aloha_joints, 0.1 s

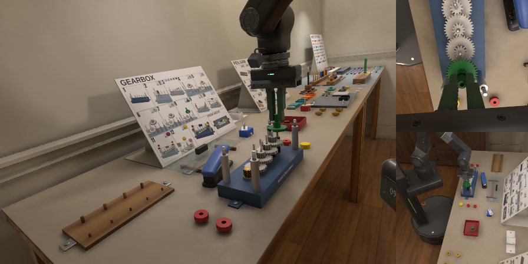R joints 38 30 106 0 44 84, 325 -289 129, 0 0 -100, 84 -54 0, 11. Torso joints 471. Base. Camera 437 336 287, 14 -95 -28, -99 -11 -12
[0.663, 0.529, 1.851, 0.004, 0.764, 1.473, 0.10, 0.471, 0.000, 0.000, 0.000]

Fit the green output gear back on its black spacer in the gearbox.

[0.661, 0.541, 1.855, 0.004, 0.747, 1.474, 0.00, 0.471, 0.000, 0.000, 0.000]
